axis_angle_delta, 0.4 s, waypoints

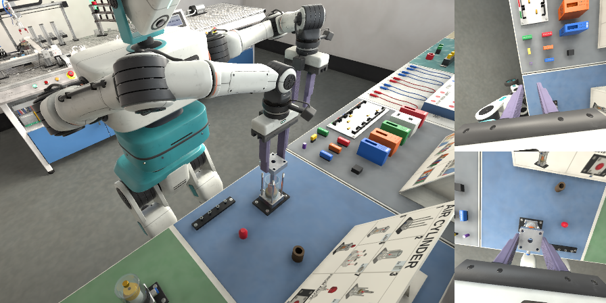R 379 137 174, 0 0 -100, -8 -100 0, 57. L 302 387 235, 0 0 -100, 100 -8 0, 37. Base. Camera 696 -318 684, -57 51 -65, 71 70 -7

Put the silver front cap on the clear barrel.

right position: 0.0 0.0 -1.7; rotation: 0.60 -0.75 0.28 0.1; gripper: 4.8
left position: 0.0 0.0 0.0
